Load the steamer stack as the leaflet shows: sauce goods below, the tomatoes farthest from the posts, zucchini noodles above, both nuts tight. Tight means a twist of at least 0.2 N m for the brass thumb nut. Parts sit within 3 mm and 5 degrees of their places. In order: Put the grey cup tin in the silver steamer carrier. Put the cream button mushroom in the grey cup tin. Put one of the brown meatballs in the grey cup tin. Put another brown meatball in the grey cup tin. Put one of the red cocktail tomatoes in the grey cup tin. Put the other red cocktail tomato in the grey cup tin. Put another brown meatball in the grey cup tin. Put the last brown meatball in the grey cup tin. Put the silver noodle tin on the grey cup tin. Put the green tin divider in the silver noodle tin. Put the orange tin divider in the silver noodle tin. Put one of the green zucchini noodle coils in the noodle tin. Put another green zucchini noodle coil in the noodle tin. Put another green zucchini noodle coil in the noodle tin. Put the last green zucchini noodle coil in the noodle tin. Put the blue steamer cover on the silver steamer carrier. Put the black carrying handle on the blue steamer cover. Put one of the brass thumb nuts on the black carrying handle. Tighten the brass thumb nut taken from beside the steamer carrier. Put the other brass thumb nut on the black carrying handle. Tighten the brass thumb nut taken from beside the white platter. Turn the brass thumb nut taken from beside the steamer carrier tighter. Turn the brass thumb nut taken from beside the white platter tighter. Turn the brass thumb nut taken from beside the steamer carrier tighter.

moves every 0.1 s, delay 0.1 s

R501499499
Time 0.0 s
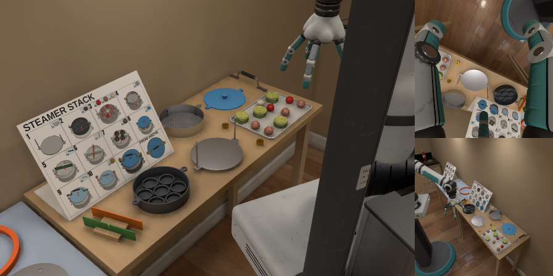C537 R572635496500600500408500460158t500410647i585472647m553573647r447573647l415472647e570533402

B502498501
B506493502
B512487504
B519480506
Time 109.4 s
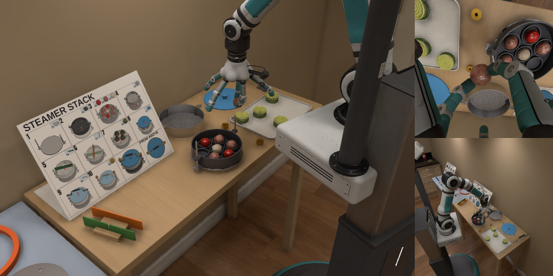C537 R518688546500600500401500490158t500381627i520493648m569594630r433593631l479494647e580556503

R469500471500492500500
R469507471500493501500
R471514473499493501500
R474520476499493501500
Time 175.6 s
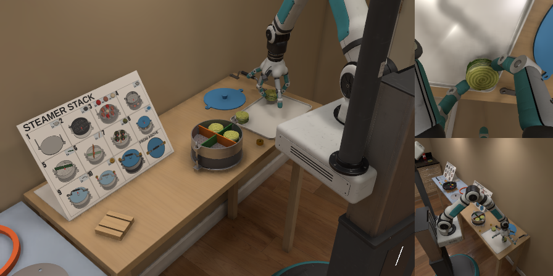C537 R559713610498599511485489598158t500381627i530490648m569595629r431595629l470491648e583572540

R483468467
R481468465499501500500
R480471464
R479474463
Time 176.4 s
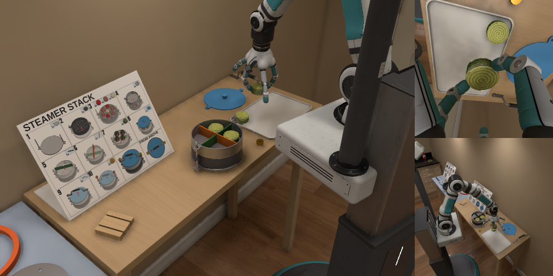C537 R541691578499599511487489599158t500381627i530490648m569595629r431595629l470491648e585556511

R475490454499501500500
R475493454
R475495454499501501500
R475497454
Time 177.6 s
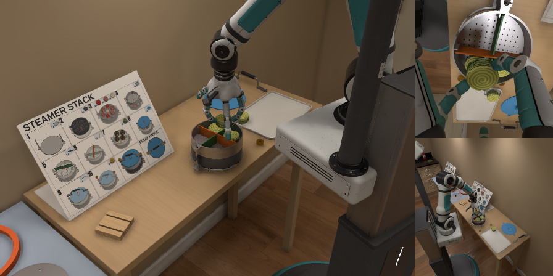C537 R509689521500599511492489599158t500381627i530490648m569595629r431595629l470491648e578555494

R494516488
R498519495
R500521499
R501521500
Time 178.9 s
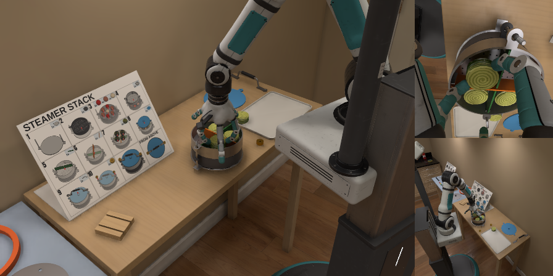C537 R506704516499599510492490599158t500381627i530490648m569595629r431595629l470491648e566560496

R501505500
R501503500
hold
hold
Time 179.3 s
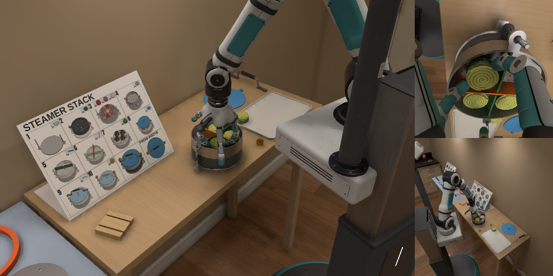C537 R506706516499599510492490599158t500381627i530490648m569595629r431595629l470491648e564560496

hold
hold
hold
R502499501
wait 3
Ri507498500l493498500
hold
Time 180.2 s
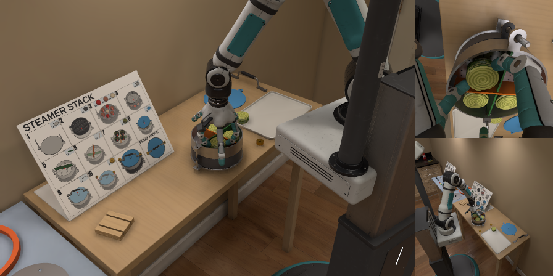C537 R506706517499599510492490599158t500381627i530490648m569595629r431595629l469491648e564560496

Ri506498499l494498499
Ri504499500
Ri500500499l500499500
Rl501500500
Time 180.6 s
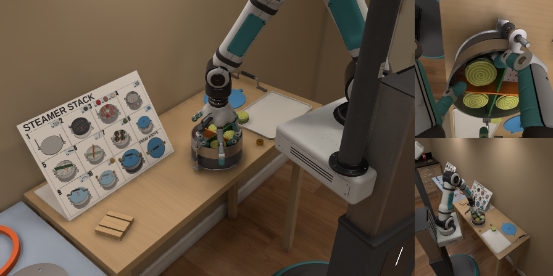C537 R506706517499599510492490599158t500381627i535488647m569595629r431595629l464489647e564560496

Rl502500500
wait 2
R503493502
R504486506500501500500
R507482514500506500500
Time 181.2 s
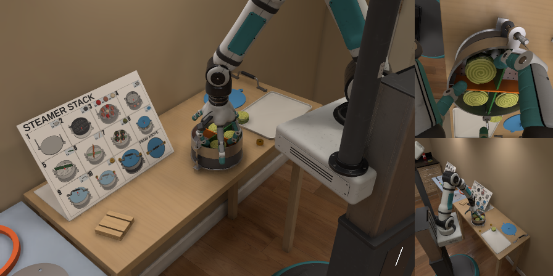C537 R507703518499599510492490599158t500381627i535488647m569595629r431595629l465489647e567559496

R510480523500512500500
R514481533500519500500
R517483540500526500500
R519487547501532500500
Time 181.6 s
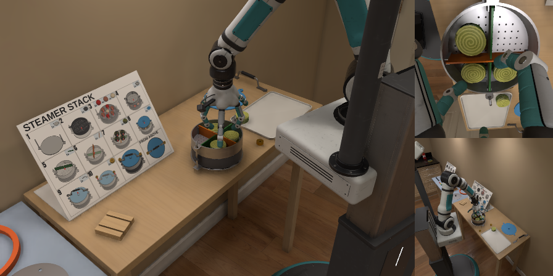C537 R512695531502600509520490597158t500381627i535488647m569595629r431595629l465489647e574557499

R521492551501535500500
R521498550500535499500
R520501547500534499500
R518506543501531499500
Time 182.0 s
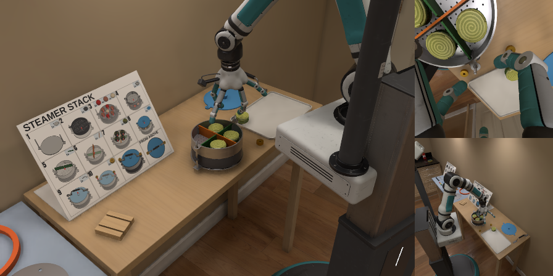C537 R521694553507600507567491574158t500381627i535488647m569595629r431595629l465489647e574558507

R517511539501529500500
R515516534501527500500
R513521530501524500500
R512525527501522500500
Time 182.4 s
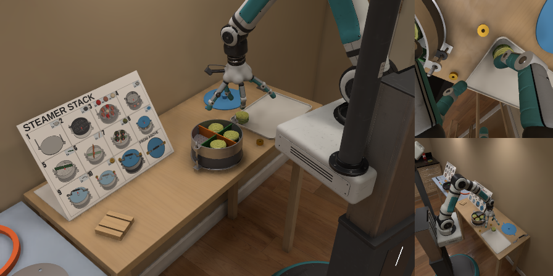C537 R527701569509600503591490540158t500381627i535488647m569595629r431595629l465489647e571563518

R511528524501521500500
R509526519501516500500
R507522514501510500500
R505516508501505500500
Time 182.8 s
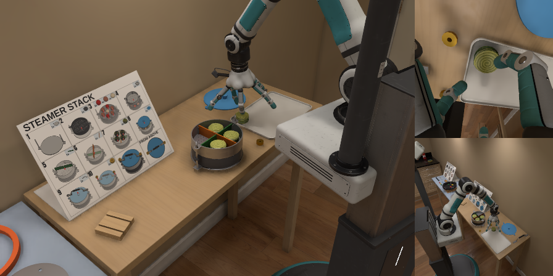C537 R530712578510599501598490517158t500381627i535488647m569595629r431595629l465489647e566571529

R503511504
R502505501
hold
hold
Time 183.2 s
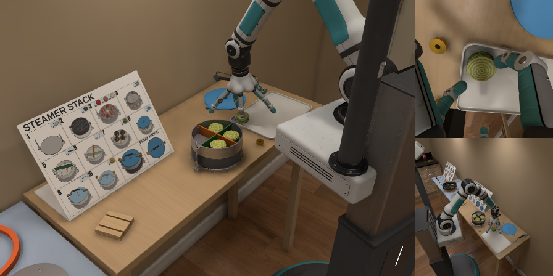C537 R531716579510599502598489515158t500381627i535488647m569595629r431595629l465489647e565573530

R501499500
R501500500
R502504500
R503507500
R502508500
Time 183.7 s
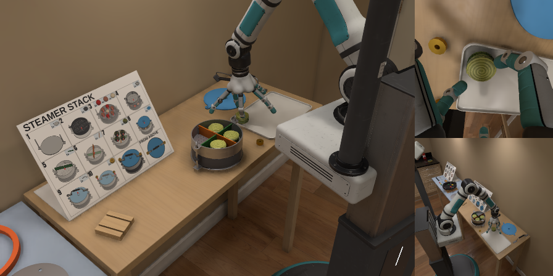C537 R531717579510599502598489515158t500381627i535488647m569595629r431595629l465489647e565573531

R502508500
R502506499
R501504499
R501502500
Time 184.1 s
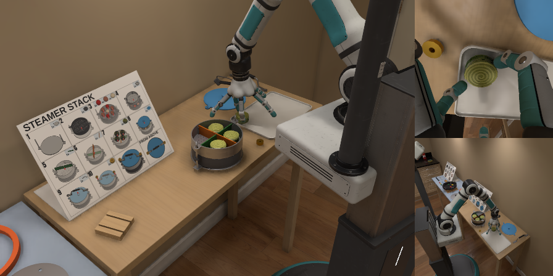C537 R531720579510599502598489515158t500381627i535488647m569595629r431595629l465489647e564575533

hold
hold
hold
Ri493502501l508502500
hold
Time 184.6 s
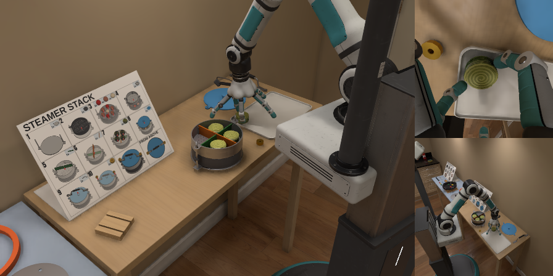C537 R531721579510599502598489515158t500381627i534489647m569595629r431595629l466489647e563575533

Ri493502500
Ri491503498l507502498
Ri489504497l511503497
Ri488504496l513503496
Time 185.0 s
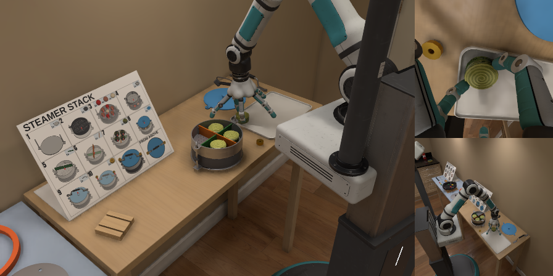C537 R531721579510599502598490515158t500381627i531491648m569595629r431595629l469491648e564575533

Ri487502495l513501495
Ri486500495l514500495
Ri486498495l514499495
hold
hold
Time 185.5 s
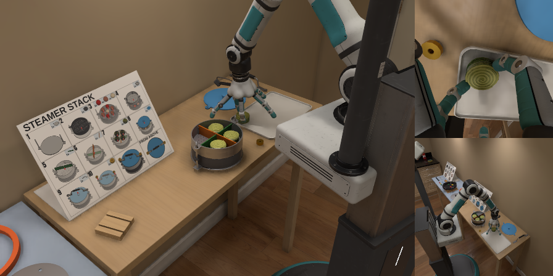C537 R531721579510599502598489515158t500381627i531491648m569595629r431595629l470491648e563575533

R501495499
R500489497
R497482493
R494477489
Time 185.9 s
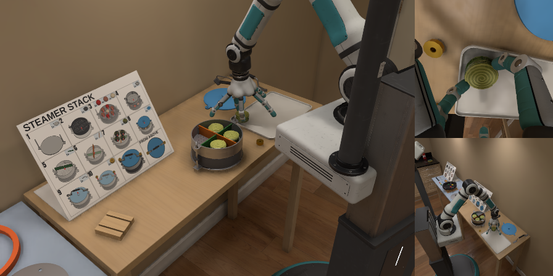C537 R531718578510599502598490515158t500381627i531490648m569595629r431595629l470490648e565573530

R490471483499501500500
R486466478
R483463474500501500500
R483463473500502500500
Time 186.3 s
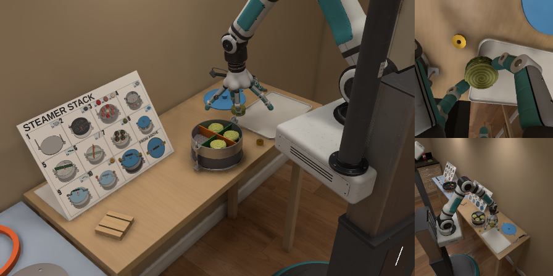C537 R525705570510599502598490515158t500381627i531489648m569595629r431595629l470490648e568565520

R483467473
R483474473499501500500
R480485470499501500500
R477493466500502500500
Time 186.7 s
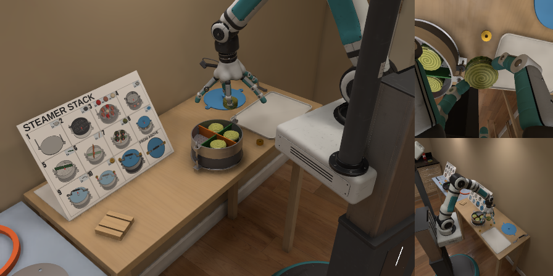C537 R517692558510599501599489512158t500381627i531489648m569595629r431595629l470490648e570561511

R474497461
R473499458499501500500
R474500459499502501500
R476499464
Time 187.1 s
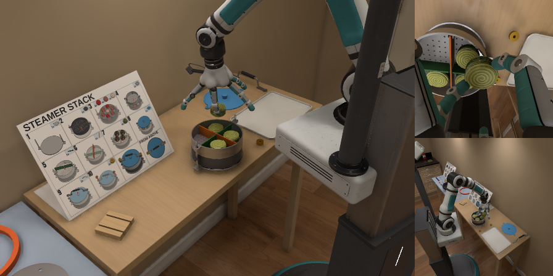C537 R505691540511599501599489510158t500381627i531489648m569595629r431595629l470490648e566561504

R481500470
R485503475499501500500
R490509482
R494514489
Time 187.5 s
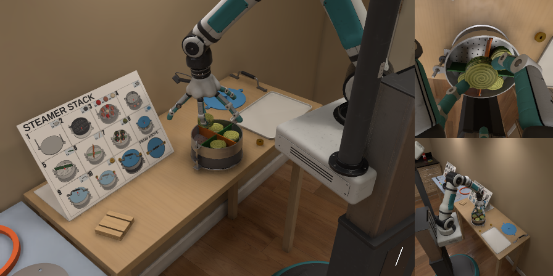C537 R497693528511599501599489508158t500381627i531489648m569595629r431595629l470490648e561563501

R498519495
R501521499
R502517500
R501511500
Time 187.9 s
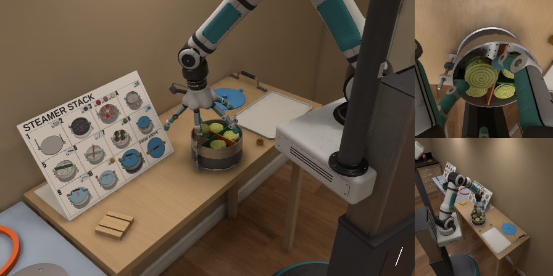C537 R495701526511599500599489508158t500381627i531489648m569595629r431595629l470490648e556566503

hold
R501500500
R502499500
hold
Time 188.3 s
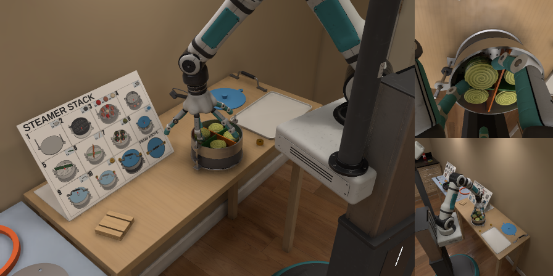C537 R495704526511599500599489508158t500381627i531489648m569595629r431595629l470490648e555567503

hold
R502502500
R502505500
R502505499
R502503499
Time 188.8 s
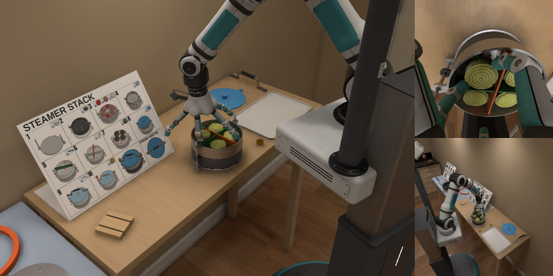C537 R495706526511599500599489508158t500381627i531489648m569595629r431595629l470490648e554568503

hold
R502500500
hold
hold
Ri503499500l495498500
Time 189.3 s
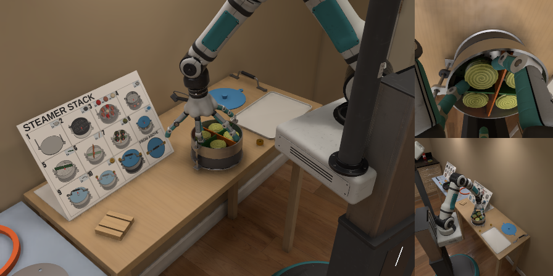C537 R496706526511599500599489508158t500381627i531489648m569595629r431595629l470490648e554568504

Ri505499500l493498500
Ri506498500
Ri504499500l495499500
Ri500500499l499500500
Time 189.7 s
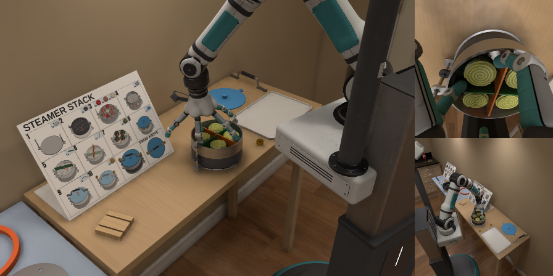C537 R496706526511599500599489508158t500381627i536488648m569595629r431595629l464488648e554568503

Ri497501500l502501500
Ri497501500l504501500
Ri498501500
Ri500500499l501500500
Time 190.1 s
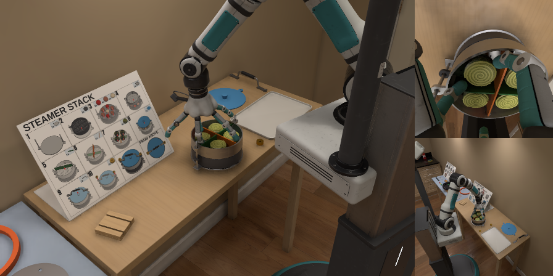C537 R496706526511599500599489508158t500381627i534489648m569595629r431595629l467489648e554568503

Ri501500499l499500499
hold
hold
hold
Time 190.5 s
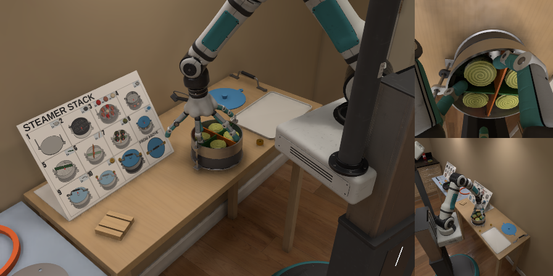C537 R496706526511599500599489508158t500381627i534489647m569595629r431595629l466489647e554568503

R501492500
R501485500
R502477500
R502472499
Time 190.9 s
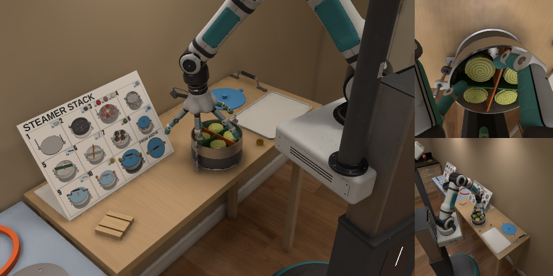C537 R496701526510599500599490508158t500381627i534489647m569595629r431595629l466489647e557565502

R501474499
R501480500
R501489500
hold
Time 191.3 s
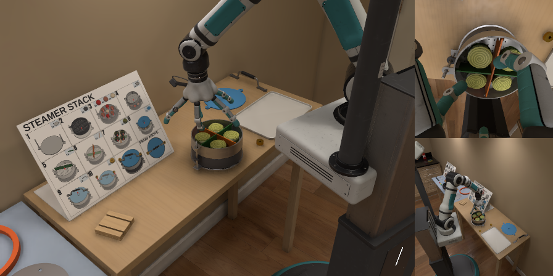C537 R496692526510599500599490508158t500381627i534489647m569595629r431595629l466489647e562562501

hold
Ri501500500l499499500
Rt500504504i512496503m498497503r502497503l488496503
Rt500513511i537488503m493490509r507490509l463488503
Rt500523516i559481494m487483514r513483514l441481494
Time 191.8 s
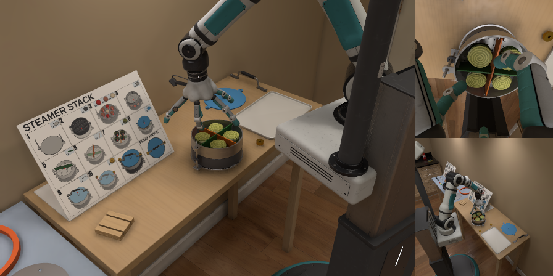C537 R496692526511599500599489508158t500383629i540487649m568594631r432594631l460487649e562562501

Rt500524515i563480482m486481514r514481514l436479482
Rt500517510i546485479r510486510l454485479
hold
Ri510497492l491497492
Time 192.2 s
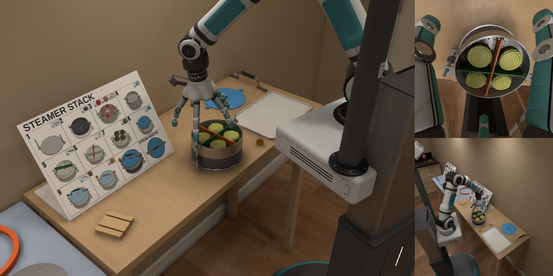C537 R496692526511599500599489508158t500408646i607465634m554575645r446575645l393465634e562562501

Rl496499496
R502499501t500502500m498497501r502498500
R503498509t500506500m496495501r503496500
R505496518t500508500m494492501r505493500l497499497
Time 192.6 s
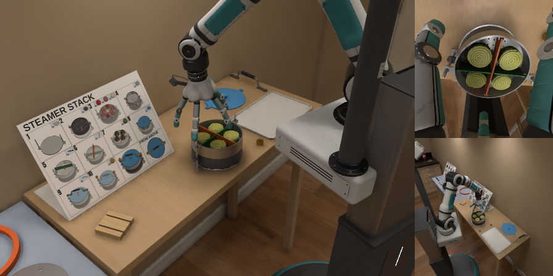C537 R496692526511599500599489508158t500411647i612464630m552572646r448572647l391465632e562563501

R508495529500501501500t500510500m494491500r506492500
R509494537t500510500m494491500r506491500
R510494545501500502500m494492499r506491499
R512494549t500506500m494492500r506491500
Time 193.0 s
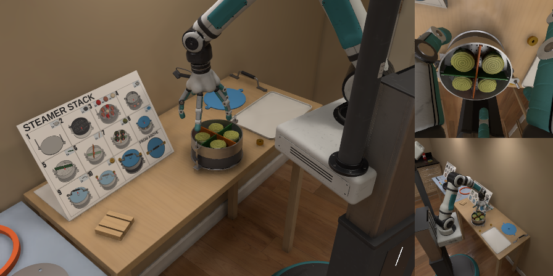C537 R498690540509600500599491507137t500423647i613464630m545561647r455562647l390465632e564563507

R513495551500500501500t500505500m494491500r507491500
R512496551500500502500t500506500m493491500r507491500
R512497551t500507500m493491500r507491500
R512498550501500502500t500508500m493491500r507491500
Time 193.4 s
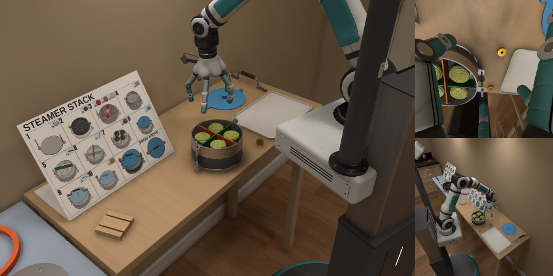C537 R503689563507600500599493508115t500430647i613464630m537551647r463551647l390464632e565565516

R512500550t500508500m493491500r507491500
R512503551500500502500t500508500m493491500r507490500
R512508550t500509500m493490500r507490500
R512512548501500502500t500508500m493490500r507490500
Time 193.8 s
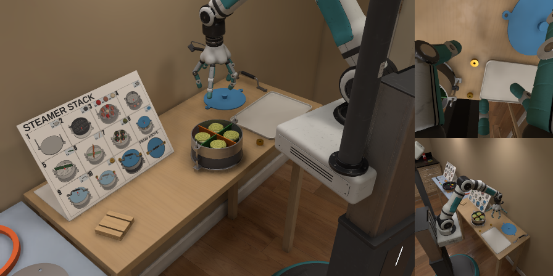C537 R508690586504600499600496508090t500440647i613464630m529541647r471540647l390464632e564571527

R510517544t500509500m493490500r507490500
R510521539501500501500t500510500m493490500r507490500
R509527535500500502500t500511500m493490500r507490500
R508530533t500511500m497495500r503495500
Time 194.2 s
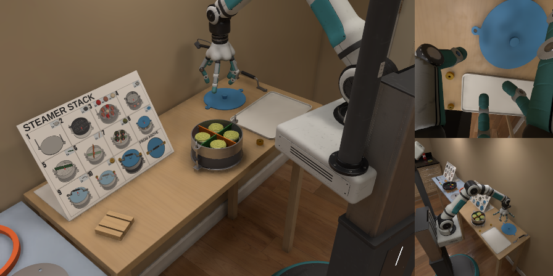C537 R511698605502600499600498508064t500452647i613464629m521529647r479529647l390464632e563581540

R508531529501500501500t500511500m496495500r503495500
R507530524501500501500t500511500r502497500
R505526519t500511500
R504522515501500501500t500506499
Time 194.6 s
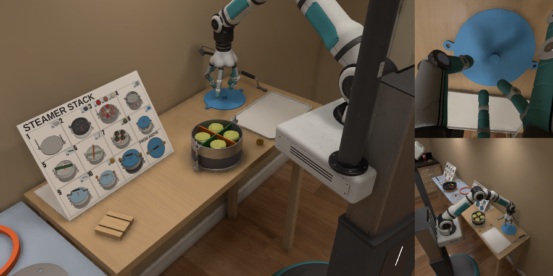C537 R514712617501600499600499508046t500465647i613464629m517524647r483523647l390464632e561593549

R503516510m499498499r501499499
R503511505t500502500m500500499r501500500l496499496
Rt500502500
R501501499
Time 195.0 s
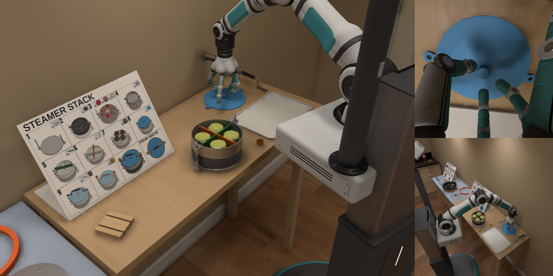C537 R515719621500600500600500508040t500471647i613464629m516522646r484522647l390464632e561597552

Rl498499497
hold
R501500500t500502500m500499501r501498500
R501504500t500505500m498497501r503495500
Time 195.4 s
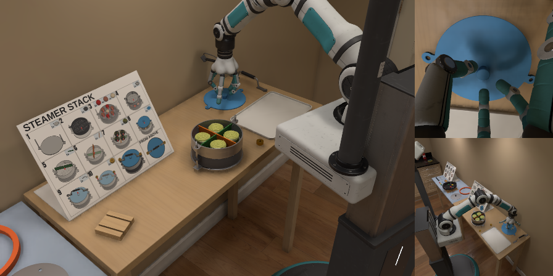C537 R515719621500600500600500508040t500472647i613464629m516523646r484523647l391465633e560597552

R501509499
R501510499t500505500m496495500r503495500
R501509499t500505500m496495499r504495499
R501506500t500505500m496495499r504495499
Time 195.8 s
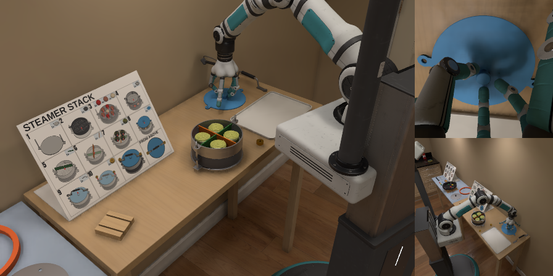C537 R515723621500600500600500508029t500477647i613464629m514519647r487517647l392465633e560600553

R501502500t500505500m497495500r504495500
Rt500505500m497496500r501500500
Rt500500499m497496500r500501500
R501500500t500502499m499499499r502497499
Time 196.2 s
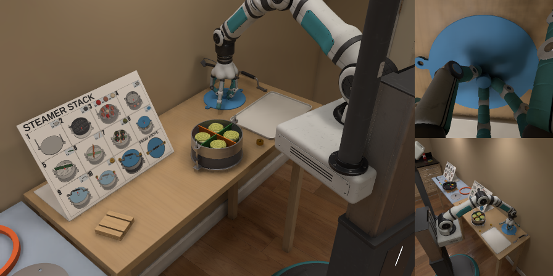C537 R514725621500600500600500508021t500481647i613464629m511515647r489515647l392465633e559600553

Rt500508496i499500501m496495496r505492496l497499497
Rt500514493i496501504m494491494r508488493l501500500
Rt500518490i493502506m492488492r510486491l503501503
Ri493502506l505501504
Rt500516491i494502505l504501503
